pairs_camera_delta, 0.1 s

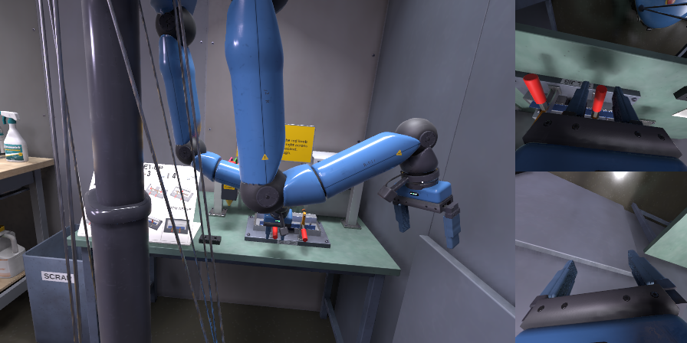R 378 136 591, 28 92 27, -46 -12 88, 94. L 64 234 973, -5 78 63, -100 -9 2, 44. Base. Camera 528, 8 -97 -25

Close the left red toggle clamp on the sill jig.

R: position x=+0 y=+0 z=+0 | L: position x=+0 y=+1 z=+1 rotation rx=+0.0 ry=+0.0 rz=+0.0 | base forward=+0 left=+0 turn_left=+0.0
